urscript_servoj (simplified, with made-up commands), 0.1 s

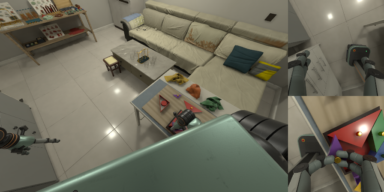R joints -37 26 126 15 -86 102, 229 -326 903, 2 -8 -100, 6 -99 8, 2, tips 0 -10 128, 12 8 130, -12 9 130. L joints -15 71 105 68 -81 104, 379 491 1030, 0 0 -100, 0 -100 0, 126, tips 0 75 145, 12 -74 147, -12 -74 147. Torso joints 885. Base. Head -20 56. Camera 118 -24 1635, 53 -19 -83, -34 -94 0
right: servoj([-0.6524, 0.4505, 2.1986, 0.2705, -1.5013, 1.7750])
right: rq_move(251)
right: set_thumb([0.000, -0.010, 0.128])
right: set_index([0.012, 0.008, 0.130])
right: set_middle([-0.012, 0.009, 0.130])
left: servoj([-0.2560, 1.2431, 1.8312, 1.1932, -1.4070, 1.8195])
left: rq_move(0)
left: set_thumb([0.000, 0.075, 0.145])
left: set_index([0.012, -0.074, 0.147])
left: set_middle([-0.012, -0.074, 0.147])
set_torso([0.885])
set_base([0.000, 0.000, 0.0000])
set_head([-0.3494, 0.9760])

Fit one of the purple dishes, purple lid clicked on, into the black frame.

right: servoj([-0.7048, 0.5062, 2.2167, 0.3019, -1.4641, 1.7816])
right: rq_move(255)
right: set_thumb([0.000, -0.004, 0.124])
right: set_index([0.012, 0.003, 0.127])
right: set_middle([-0.012, 0.002, 0.127])
left: servoj([-0.2532, 1.2392, 1.8293, 1.1901, -1.4096, 1.8173])
set_base([0.000, 0.000, 0.0003])
